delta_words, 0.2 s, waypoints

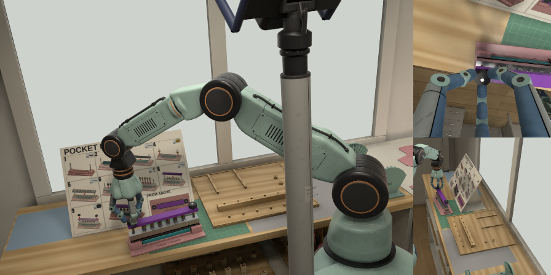R -281 679 1034, -1 100 0, 100 1 -6, 22, tips 0 -19 146, 17 9 146, -16 9 146. Base. Camera 787, -3 38 92, 100 7 0

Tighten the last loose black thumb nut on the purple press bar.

R right 1 tipaway 0 close 15t500506498i492496496m507497497 B500500500
